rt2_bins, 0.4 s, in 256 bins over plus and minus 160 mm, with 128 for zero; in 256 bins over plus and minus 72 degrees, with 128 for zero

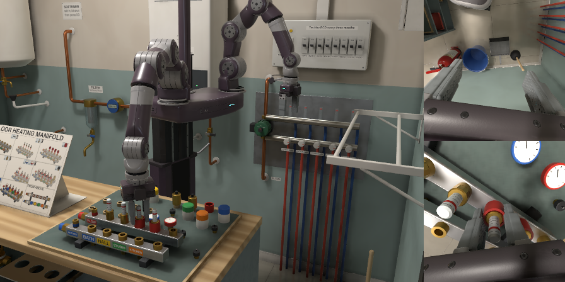R 301 -574 949, 0 0 -100, 47 88 0, 31. L 324 257 1153, 0 0 -100, 0 100 0, 94. Base. Camera 1166 -1248 1505, -62 73 -28, 76 65 0

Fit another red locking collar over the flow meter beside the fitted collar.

0 128 129 128 128 128 128 130 128 128 128 128 128 128 0 128 128 128
